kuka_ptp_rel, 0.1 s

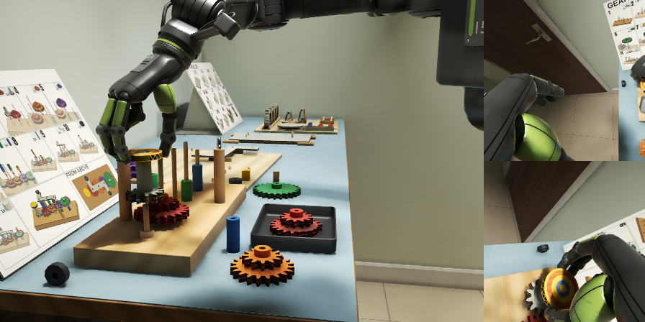R joints 85 53 -93 104 60 -55 44, 544 -208 979, 0 0 -100, 96 27 0, 47, tips 15 17 124, 24 79 125, 6 79 125, -10 43 56, -22 41 51. L joints 108 5 -62 95 71 -116 80, 424 -45 1273, 0 0 -100, -100 0 0, 96, tips 15 12 123, 21 -106 124, 4 -106 125, -13 -107 122, -28 -104 102. Torso joints 470. Base. Camera 665 493 1108, -35 -91 -20, -93 36 0

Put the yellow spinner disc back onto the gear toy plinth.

R: PTP_REL {A1 0.01, A2 -0.01, A3 0.01, A4 -0.16, A5 0.11, A6 0.06, A7 -0.16}
R: GRIP(32.6)
